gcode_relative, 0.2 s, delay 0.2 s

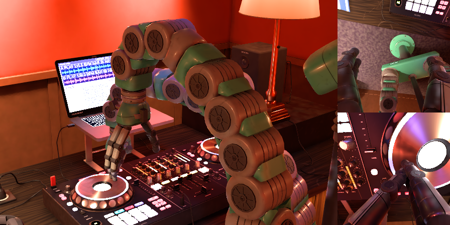R 676 -283 127, 1 0 -100, 48 88 1, 0, tips 0 21 144, 12 22 157, -12 22 157. L 433 54 387, 0 0 -100, -35 -93 0, 126, tips 0 75 145, 12 -74 147, -12 -74 147. Camera -65 981 888, 38 -86 -34, -91 -41 2

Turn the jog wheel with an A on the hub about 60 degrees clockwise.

T1 G91 G1 X-14.1 Y7.9 Z-0.1
T2 G91 G1 X0.0 Y0.1 Z0.0
